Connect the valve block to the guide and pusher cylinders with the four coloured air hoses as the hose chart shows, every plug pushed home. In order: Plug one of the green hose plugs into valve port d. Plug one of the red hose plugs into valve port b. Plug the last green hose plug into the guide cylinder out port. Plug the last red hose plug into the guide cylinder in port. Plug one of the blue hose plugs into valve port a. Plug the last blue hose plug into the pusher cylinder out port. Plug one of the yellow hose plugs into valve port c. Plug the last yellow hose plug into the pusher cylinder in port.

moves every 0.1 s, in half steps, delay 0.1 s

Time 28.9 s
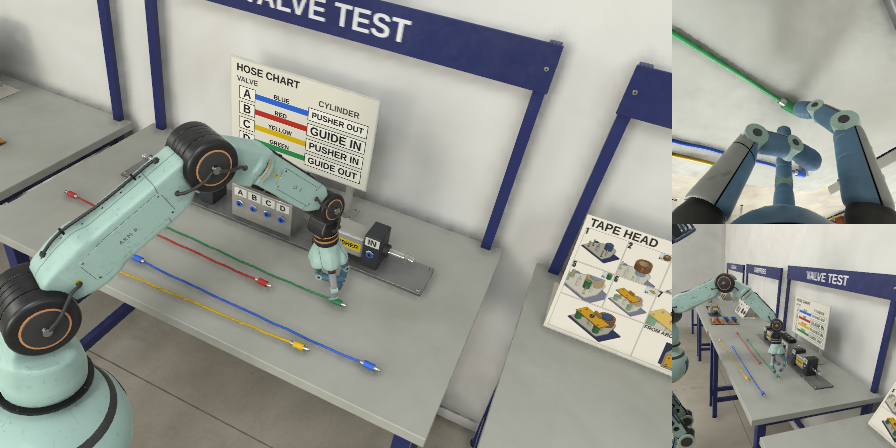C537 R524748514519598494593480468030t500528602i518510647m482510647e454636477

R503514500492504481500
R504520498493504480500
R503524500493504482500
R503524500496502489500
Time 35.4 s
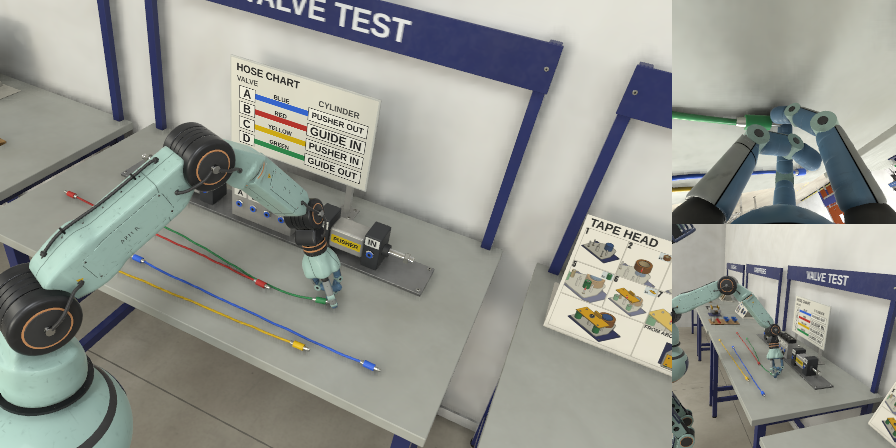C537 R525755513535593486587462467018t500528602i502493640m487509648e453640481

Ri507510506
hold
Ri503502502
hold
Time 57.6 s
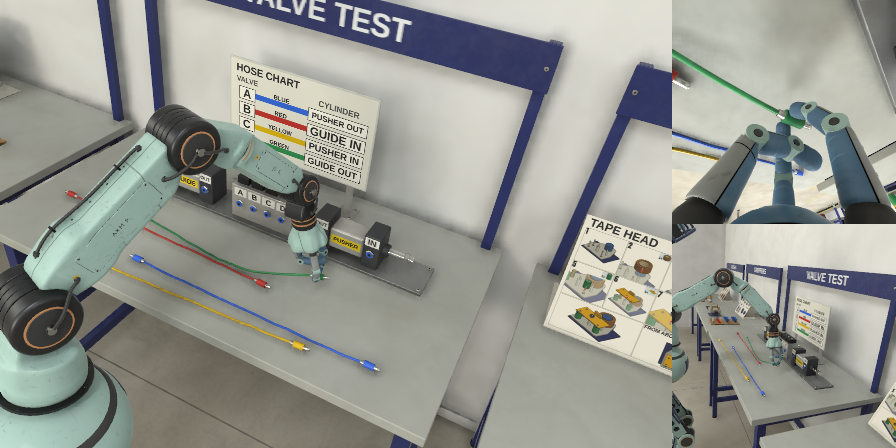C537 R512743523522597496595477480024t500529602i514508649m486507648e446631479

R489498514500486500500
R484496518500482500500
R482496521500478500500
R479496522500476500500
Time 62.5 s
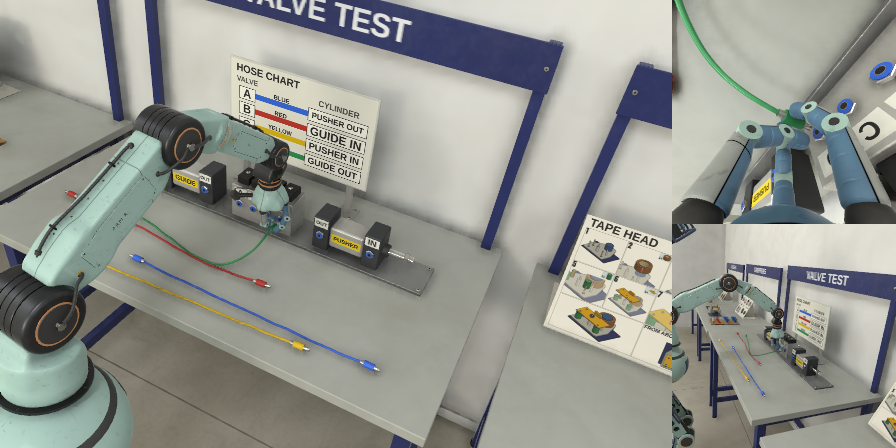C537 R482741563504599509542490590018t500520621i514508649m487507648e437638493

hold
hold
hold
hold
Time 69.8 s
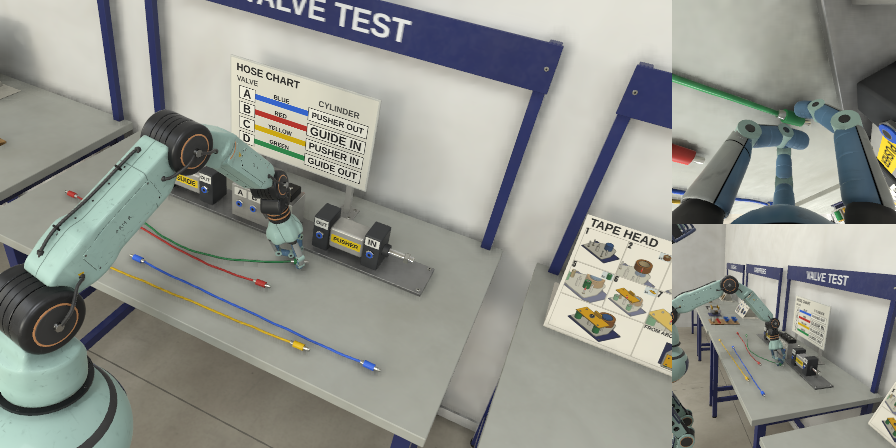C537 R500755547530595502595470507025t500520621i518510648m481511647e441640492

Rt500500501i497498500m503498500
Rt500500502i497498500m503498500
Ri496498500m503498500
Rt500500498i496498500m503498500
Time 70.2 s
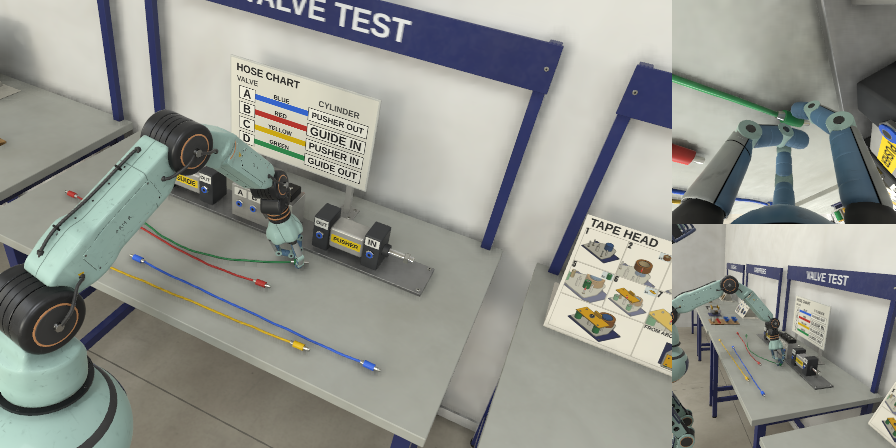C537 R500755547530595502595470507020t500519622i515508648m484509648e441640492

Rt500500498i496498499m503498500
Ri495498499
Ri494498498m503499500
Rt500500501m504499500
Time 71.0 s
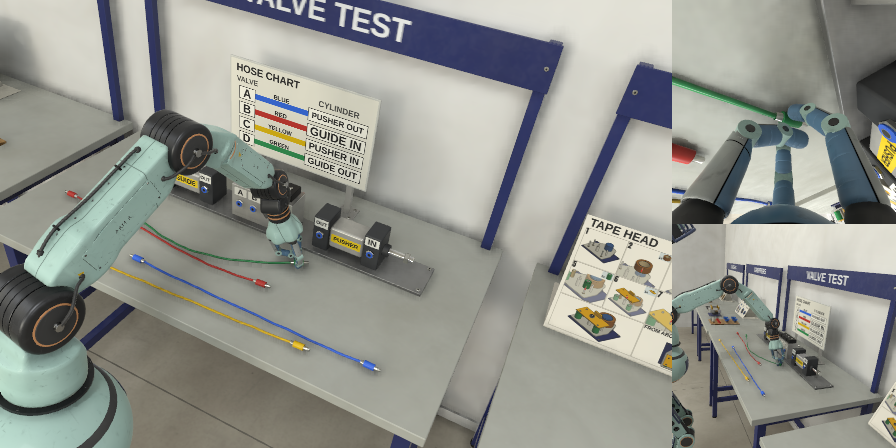C537 R500755547530595502595470507017t500519622i511507648m484508650e440640492

hold
R500500500t500500502i496497499
R500496500i494496497
Ri491495496
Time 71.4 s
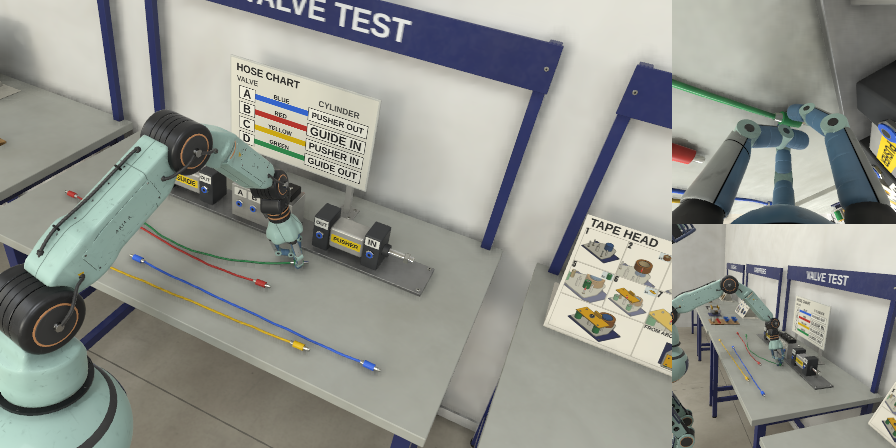C537 R500754547530595502595470507017t500519622i511505648m484508650e440640492

R500496500i489495495
Rt500500499i488496495
Ri488499494
hold
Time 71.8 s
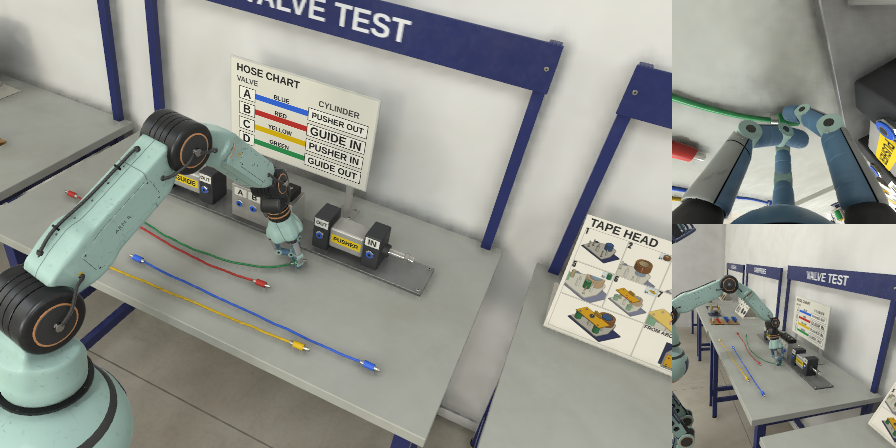C537 R500754547530595502595470507015t500519622i508502646m482509650e440639492

hold
hold
hold
hold
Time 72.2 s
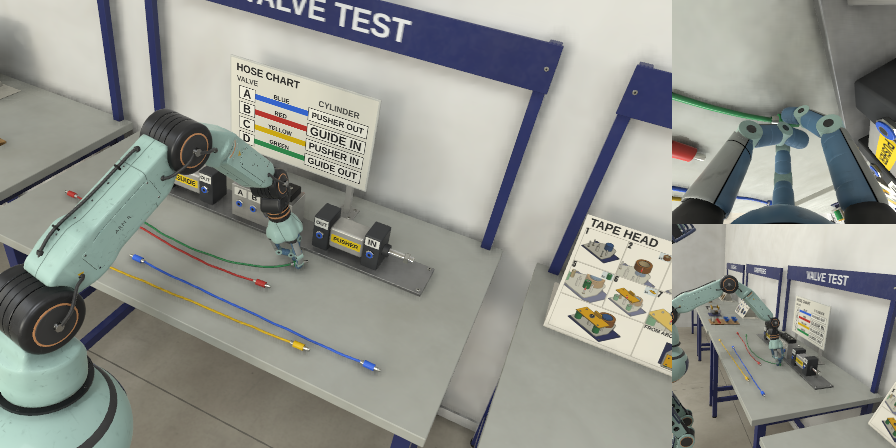C537 R500754547530595502595470507015t500519622i506502645m481509651e440639492

hold
Rt500500498i497500499m502501498
Ri495500498m513495495
Rt500500499i493500496
Rt500500502i491500495
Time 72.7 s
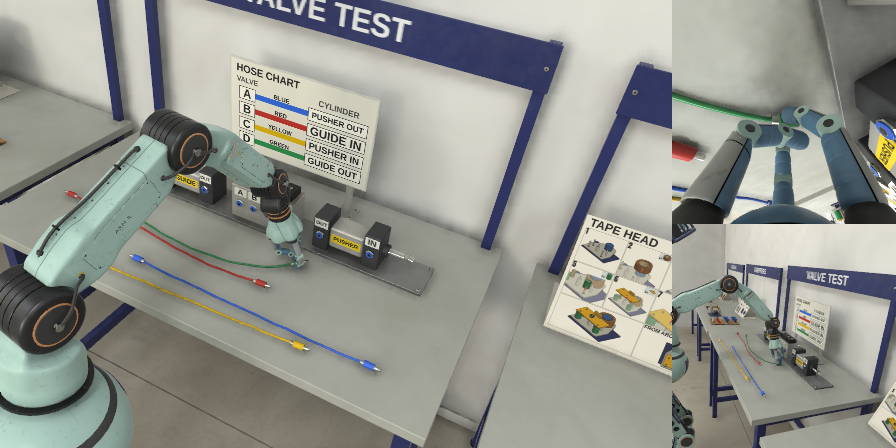C537 R500754547530595502595470507015t500519620i506502645m481509650e440639492

Ri488501494
Rt500500502i485501493
hold
hold
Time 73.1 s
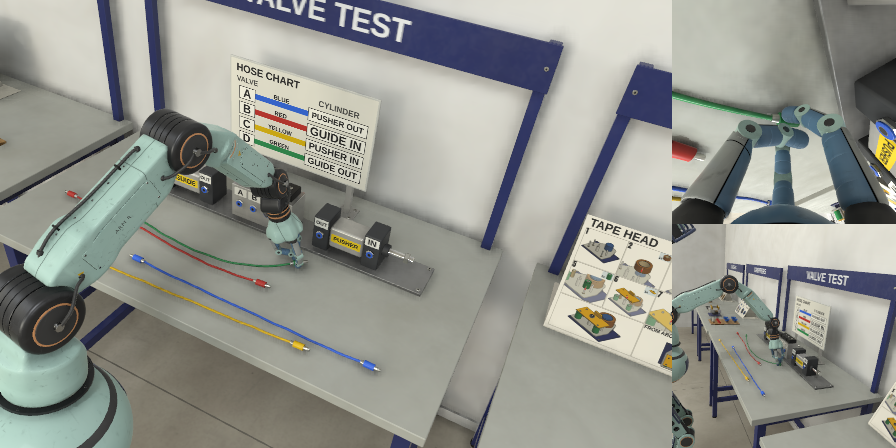C537 R500754547530595502595470507015t500519622i507502645m482508650e440639492

hold
hold
Ri505503500m501500500
hold
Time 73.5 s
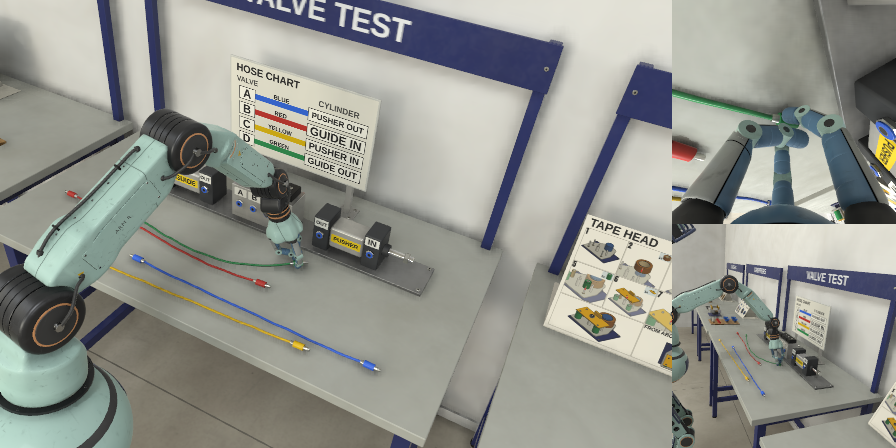C537 R500754547530595502595470507015t500519623i506503645m481507650e440639492

Ri505503500
Rt500500498i505503500
Rt500500497i505503500m499500500
Ri503502500
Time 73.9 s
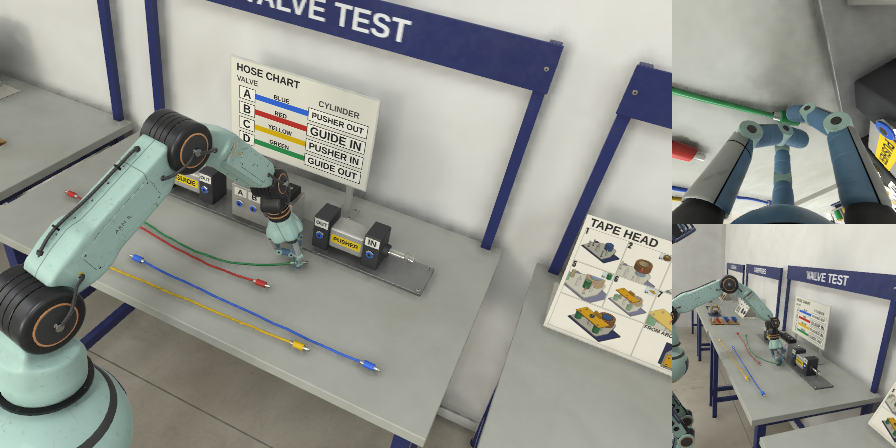C537 R500754547530595502595470507019t500519622i512506645m482507650e440639492

hold
Rt500500501i500501501
Rt500500502i500501501
Rt500500503
Ri500500501
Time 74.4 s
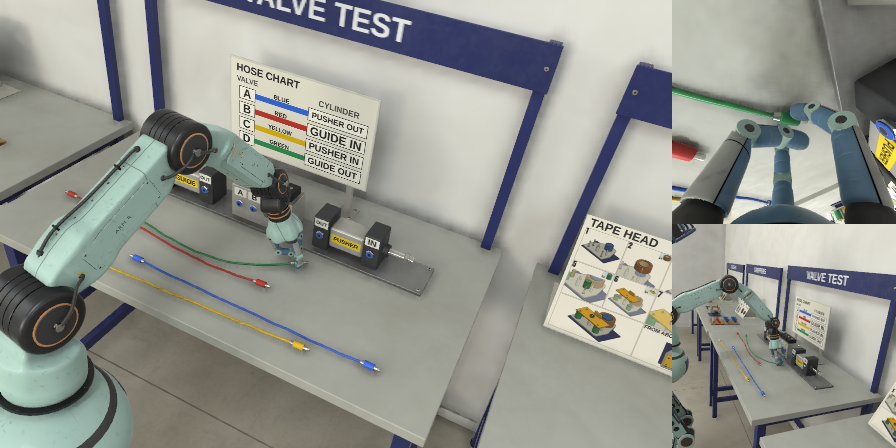C537 R500754547530595502595470507022t500519621i515508646m481507650e440639492

hold
Rt500500499
hold
hold
Rt500500501
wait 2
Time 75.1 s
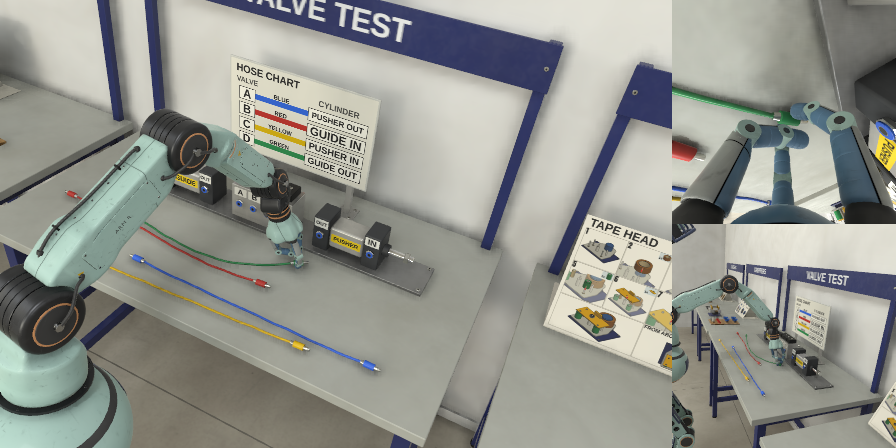C537 R500754547530595502595470507022t500519623i515509647m481507650e440639492

hold
Rt500500499
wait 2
Rt500505491i506503500m496506499
Rt500505491
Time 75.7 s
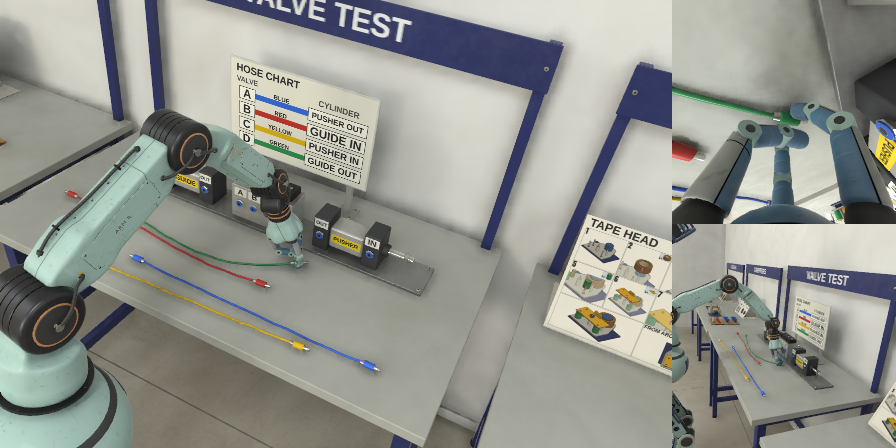C537 R500754547530595502595470507022t500520622i515509647m481508650e440639492

Ri506503500m496505499
Ri503502500m498502498
hold
Rt500500499m501499498
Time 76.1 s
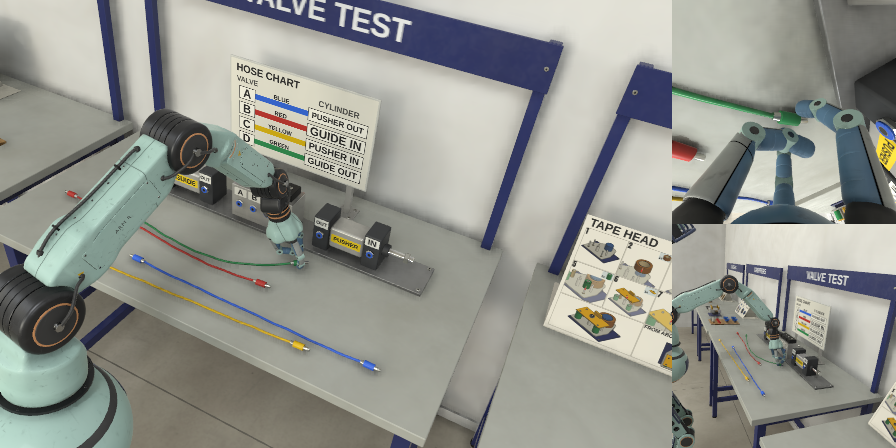C537 R500754547530595502595470507034t500525613i521512647m478513648e440639492

hold
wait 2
Rt500500501
hold
hold
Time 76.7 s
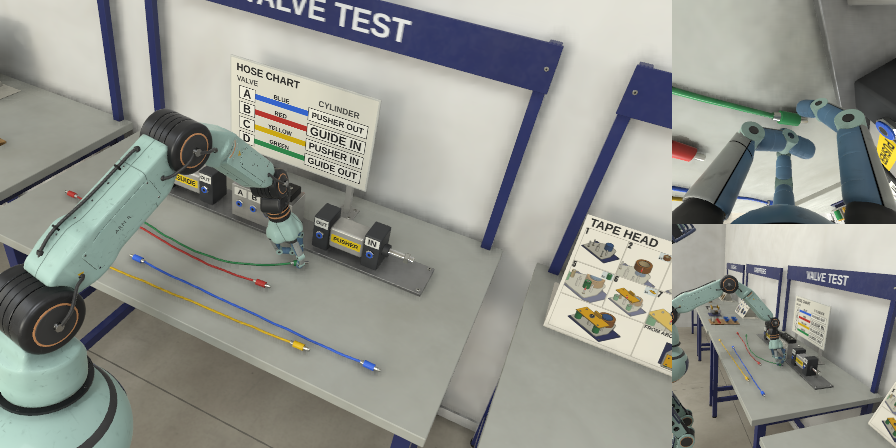C537 R500754547530595502595470507033t500524613i521512647m478512647e440639492

R500500500500496503500t500500499
R500502497499490504500
R500502493499488504500t500501500
R500502493499488504500t500500501
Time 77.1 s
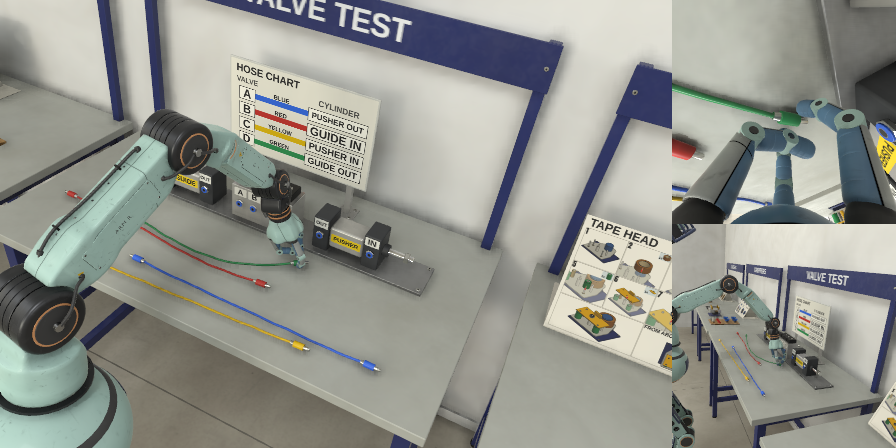C537 R500754547528596503595472512033t500525612i521512647m478512647e441639491

R499502494501488506500
R499502494499492504500
R500502497499496502500t500500499
Rt500500498
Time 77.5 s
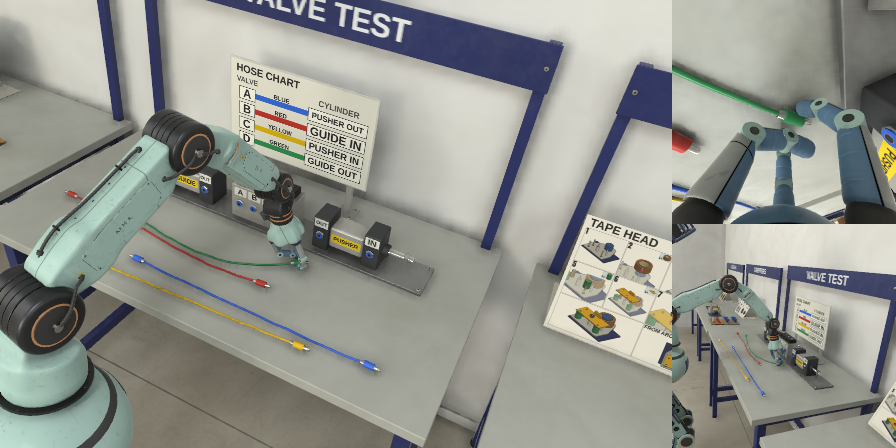C537 R499754546524597505595475519033t500525613i521512647m478512647e442639490

R500500500t500500499
Rt500500501
Ri496498500m504498500
Rm504498501
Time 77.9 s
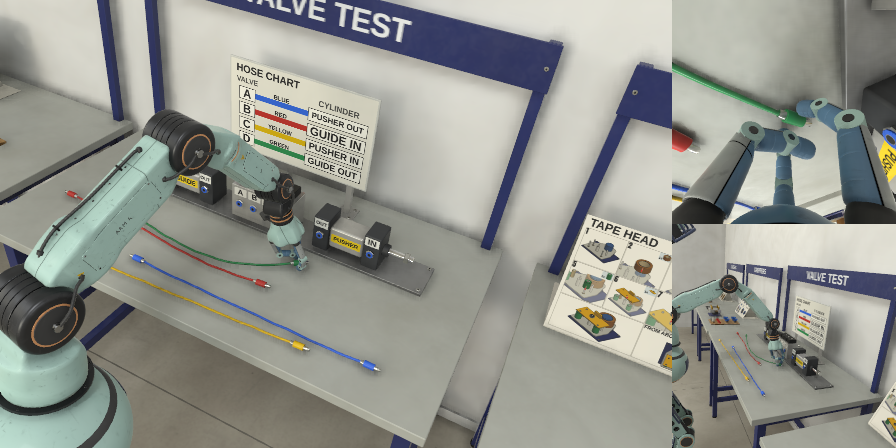C537 R499755546524597505595475519032t500525613i521512647m479512647e442639490

Ri496498500
Rt500500499i496498500m504498501
Rt500500498m504498500
Rt500500499m505497499
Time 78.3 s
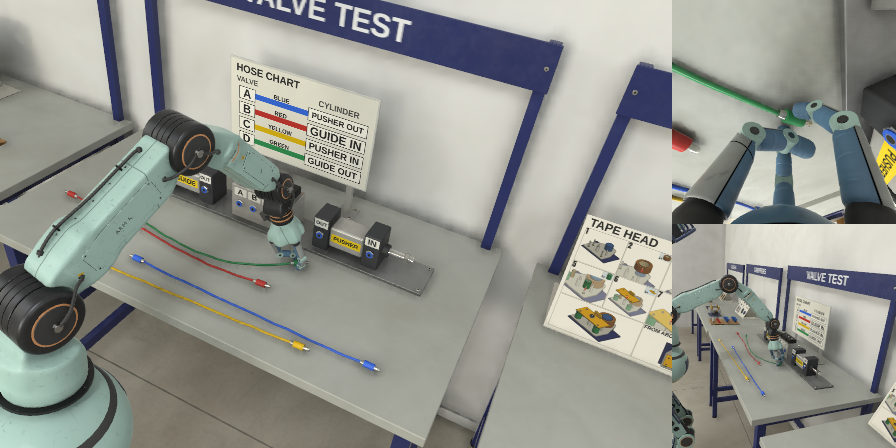C537 R499755546524597505595475519025t500525612i516509647m484509648e442639490

Rt500500501m506497499
Rm505497499
Rm505497499
Ri499499499m507497497
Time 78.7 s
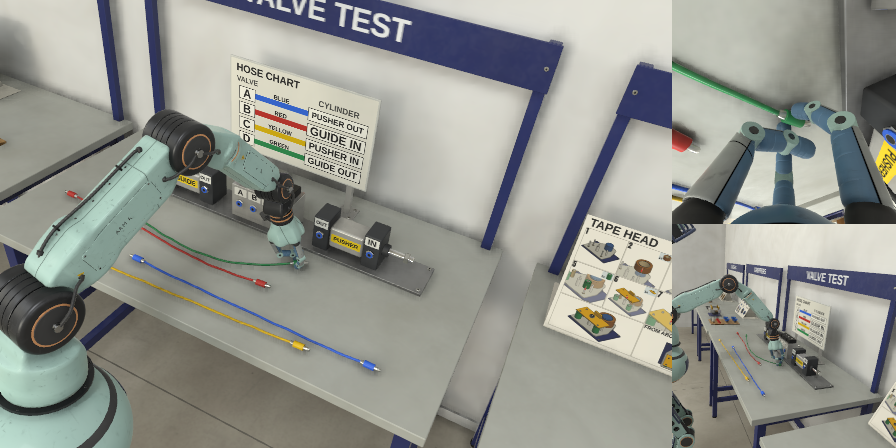C537 R499754546524597505595475519022t500525613i516509647m488507648e442639490

Rt500500499i498499499m508496497
Ri497499498m508497496
Ri495499498
Ri492500498m506499497
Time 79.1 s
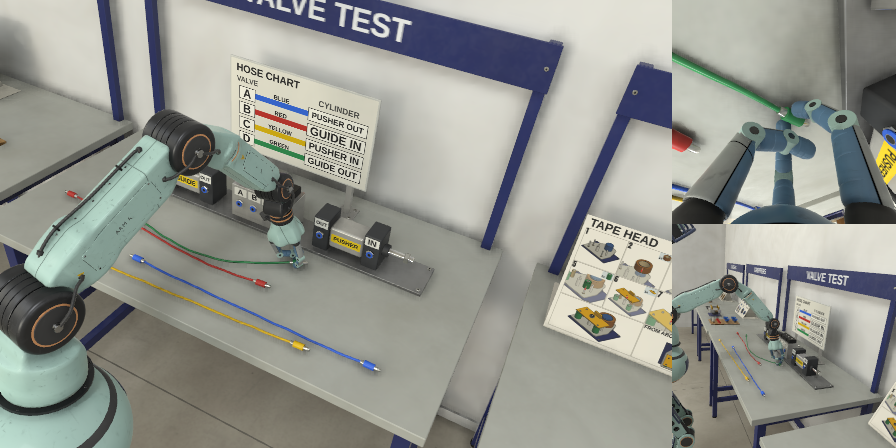C537 R499755546524597505595475519020t500525612i517508647m491505646e442639490

Rt500500501i491501498m504500498
hold
hold
hold
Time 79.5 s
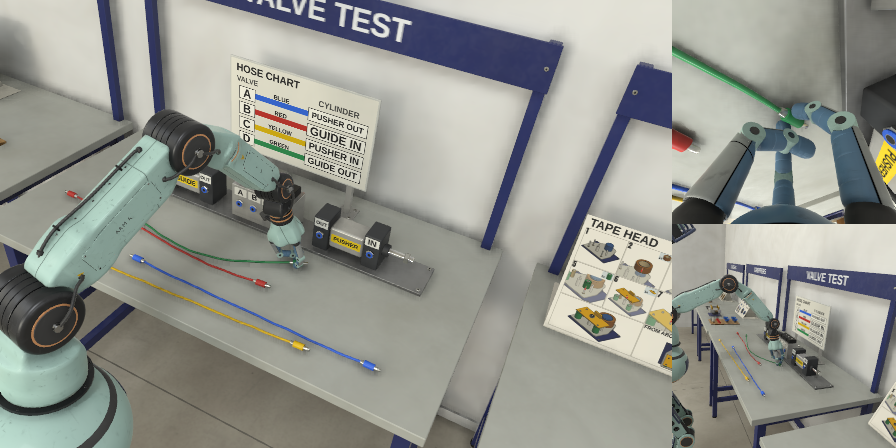C537 R499755546524597505595475519020t500525613i515510647m489505647e442639490

hold
hold
hold
hold
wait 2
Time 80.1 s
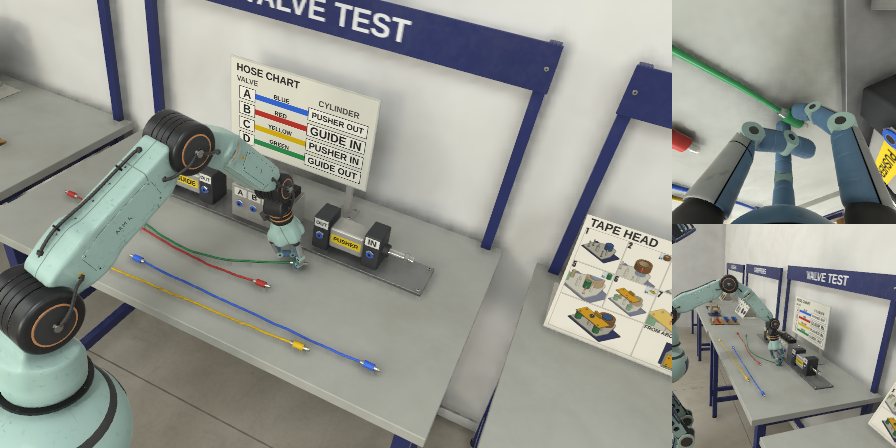C537 R499755546524597505595475519021t500525613i515510647m489505647e442639490

Rt500500499i502500500m496502500
Ri504499499
Ri505499499
Ri503500500m496503500
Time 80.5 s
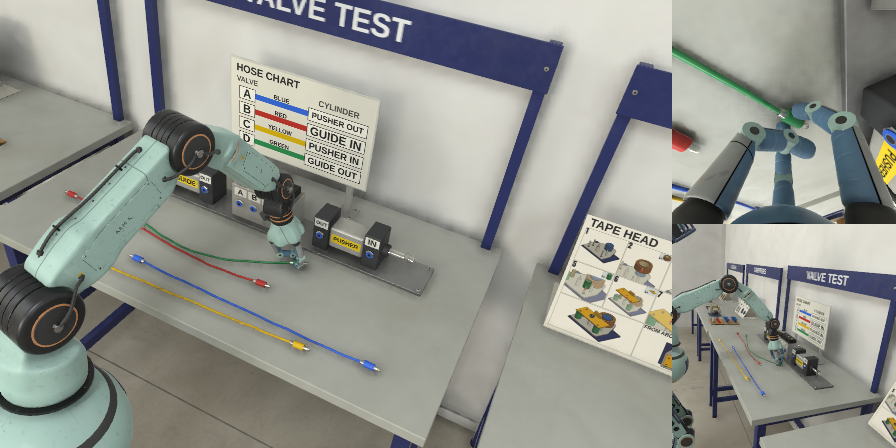C537 R499755546524597505595475519024t500525612i517509646m486507647e442639490

Rt500500501i500501500
Ri498501501m498502500
Rm500501500
Rt500500499i498500500
